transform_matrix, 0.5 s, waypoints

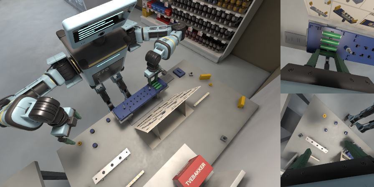R 426 -360 314, -1 0 -100, -78 62 1, 110. L 376 186 175, 1 0 -100, 0 -100 0, 49. Base. Camera 798 -219 887, -47 31 -83, 64 77 -7
right matrix: -0.621 -0.784 -0.006 0.426 -0.784 0.621 0.003 -0.360 0.001 0.007 -1.000 0.314; gripper: 0.110
left matrix: 1.000 -0.004 0.006 0.376 -0.004 -1.000 0.002 0.186 0.006 -0.002 -1.000 0.175; gripper: 0.049
base: 0.000 0.000 0.000

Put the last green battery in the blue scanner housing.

left matrix: 1.000 -0.004 0.007 0.375 -0.004 -1.000 0.003 0.186 0.007 -0.003 -1.000 0.167; gripper: 0.039
